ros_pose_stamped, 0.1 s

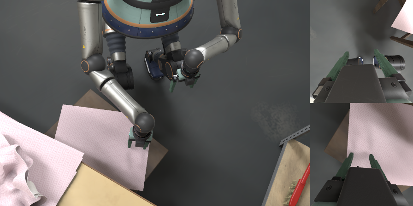R 532 -174 480, 6 -7 -100, -34 -94 5, 50. L 347 67 535, 0 0 -100, 0 -100 0, 80. Camera 817 -319 1629, -36 21 -91, 28 95 11
right_pose: {position: {x: 0.5323, y: -0.1736, z: 0.4796}, orientation: {x: 0.984, y: -0.170, z: 0.035, w: 0.030}}
right_gripper: {position: 0.0500}
left_pose: {position: {x: 0.3465, y: 0.0670, z: 0.5353}, orientation: {x: -1.000, y: 0.000, z: 0.000, w: 0.000}}
left_gripper: {position: 0.0800}

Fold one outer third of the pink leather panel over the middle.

right_pose: {position: {x: 0.5404, y: -0.1533, z: 0.4774}, orientation: {x: 0.981, y: -0.187, z: 0.029, w: 0.035}}
left_pose: {position: {x: 0.3464, y: 0.0670, z: 0.5351}, orientation: {x: -1.000, y: 0.000, z: 0.000, w: 0.000}}
